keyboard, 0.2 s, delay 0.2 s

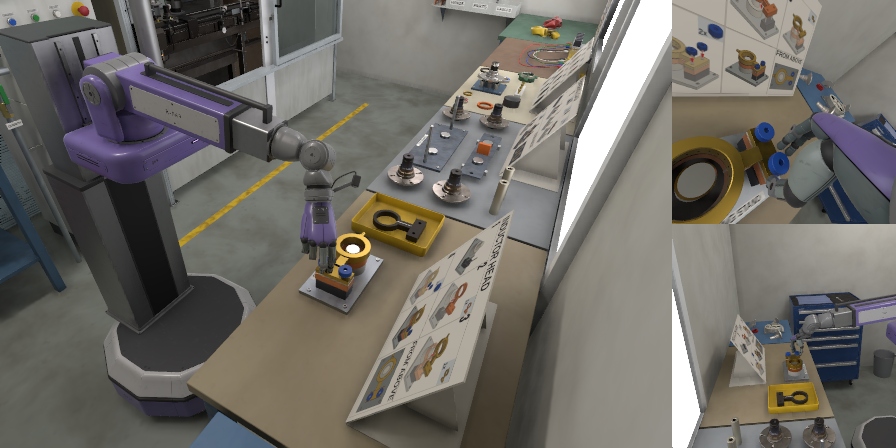R 2 639 670, -1 100 1, 9 1 -100, 38, tips 15 21 122, 24 74 123, 6 74 123, -8 31 74, -18 32 65. Camera 1594, 3 62 78, 100 -4 0

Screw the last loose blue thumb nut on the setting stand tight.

> s1 q22 x1 ring 0 -1 1 little 0 1 5
